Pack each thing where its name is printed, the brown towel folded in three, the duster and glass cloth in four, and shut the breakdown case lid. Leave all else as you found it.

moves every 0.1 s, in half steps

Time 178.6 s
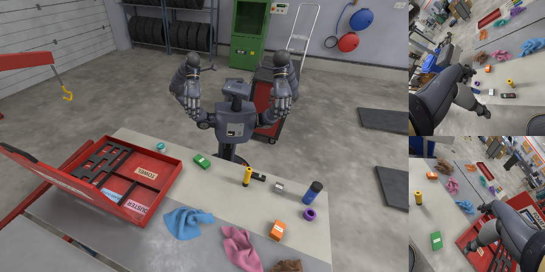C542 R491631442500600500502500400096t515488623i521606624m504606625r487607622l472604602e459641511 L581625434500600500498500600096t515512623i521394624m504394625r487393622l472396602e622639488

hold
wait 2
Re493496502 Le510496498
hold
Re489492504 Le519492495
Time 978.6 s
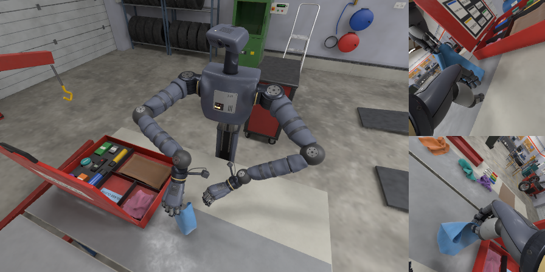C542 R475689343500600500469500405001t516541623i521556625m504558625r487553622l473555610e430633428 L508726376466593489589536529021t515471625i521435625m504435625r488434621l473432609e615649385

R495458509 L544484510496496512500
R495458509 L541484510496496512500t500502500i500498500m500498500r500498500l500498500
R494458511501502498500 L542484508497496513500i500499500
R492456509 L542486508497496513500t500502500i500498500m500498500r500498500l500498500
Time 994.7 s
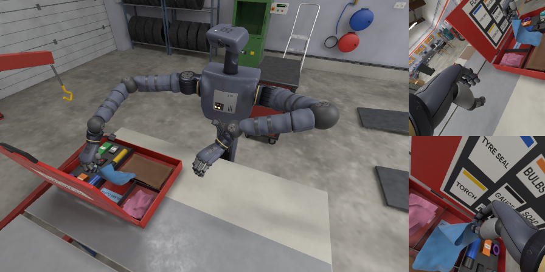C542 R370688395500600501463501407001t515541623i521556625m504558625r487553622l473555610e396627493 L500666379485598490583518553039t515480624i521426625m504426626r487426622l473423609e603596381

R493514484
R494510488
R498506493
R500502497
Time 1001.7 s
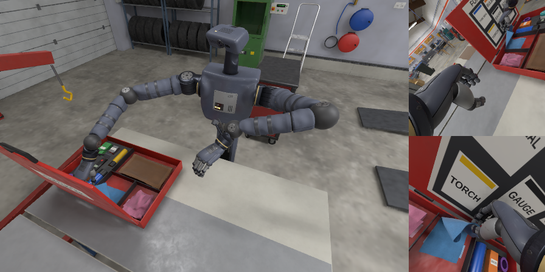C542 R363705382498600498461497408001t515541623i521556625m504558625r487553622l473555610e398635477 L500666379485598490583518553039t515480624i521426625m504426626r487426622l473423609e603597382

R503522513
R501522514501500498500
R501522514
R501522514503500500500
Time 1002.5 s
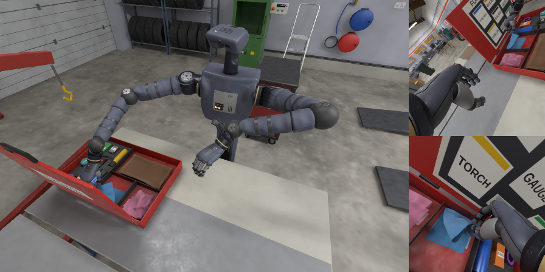C542 R364714388500600502461502408001t515541623i521556625m504558625r487553622l473555610e398638480 L500666379485598490583518553039t515480624i521426625m504426626r487426622l473423609e603597382

R506516518501500498500
R506518518
R508518519503500500500
R508518519503500500500
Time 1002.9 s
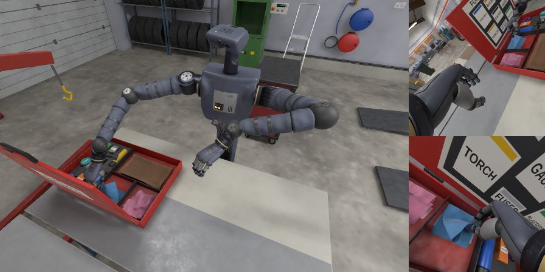C542 R366718392501600503461503408001t515541623i521556625m504558625r487553622l473555610e398638483 L500666379485598490583518553039t515480624i521426625m504426626r487426622l473423609e603597382

R506518518504500498500
R507518516e499496502
R506518515
R504516514501500498500
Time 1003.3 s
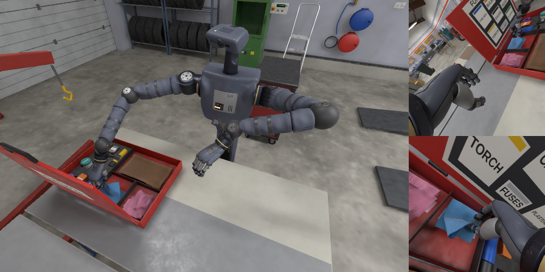C542 R367722396502600505461505408001t515541623i521556625m504558625r487553622l473555610e398638484 L500666378485598490583518553039t515480624i521426625m504426626r487426622l473423609e603596382

R504518514
R504518511503500500500
R504518508
R505518507
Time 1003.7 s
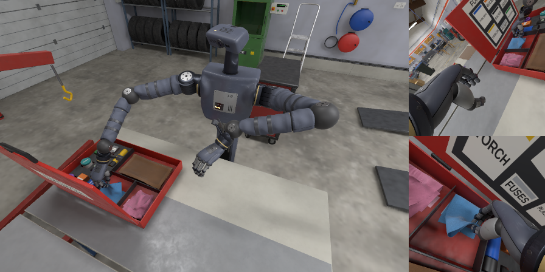C542 R368726398502600506461507408001t515541623i521556625m504558625r487553622l473555610e398639484 L500666379485598490583518553039t515480624i521426625m504426626r487426622l473423609e603596382

R504518508501500498500
R504518508
R502516507503500500500
R502516507
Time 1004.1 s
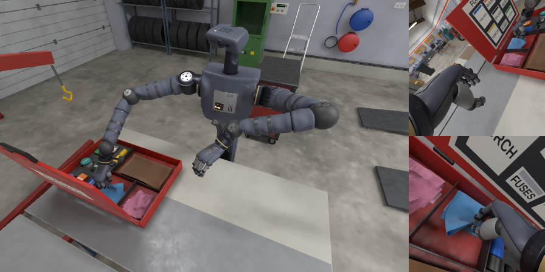C542 R369730400503600508461508408001t515541623i521556625m504558625r487553622l473555610e398640484 L500666379485598490583518553039t515480624i521426625m504426626r487426622l473423609e603596382

R503516505
R503512505
R502508504501500498500
hold
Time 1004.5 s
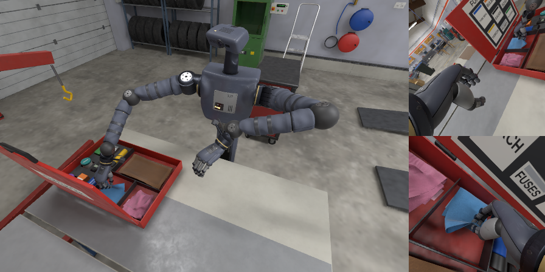C542 R369733401504600508462509408001t515541623i521556625m504558625r487553622l473555610e398641484 L500666379485598490583518553039t515480624i521426625m504426626r487426622l473423609e603596382

hold
hold
R501500498
R501504498
R501508498
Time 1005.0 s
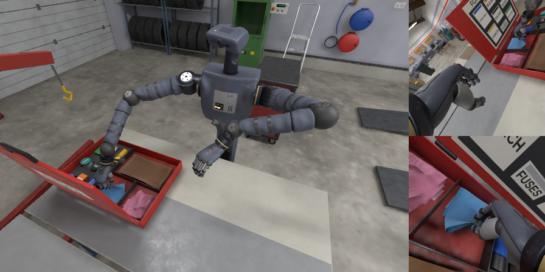C542 R369733401504600509462509408001t515541623i521556625m504558625r487553622l473555610e399642483 L500666379485598490583518553039t515480624i521426625m504426626r487426622l473423609e603596382

R504512498
R505514497502500501500
R503512497
R501508498
